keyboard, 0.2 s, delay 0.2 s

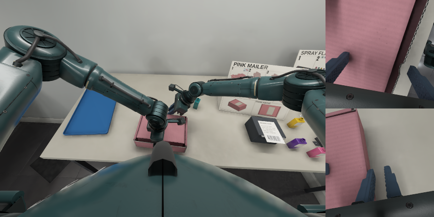R 36 524 418, -53 84 10, 13 -3 99, 18. L -13 516 273, 2 99 15, -13 15 -98, 110. Base. Head 0 50. Camera 597, 0 77 64, 100 0 0

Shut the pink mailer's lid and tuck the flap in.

L> f1 x1
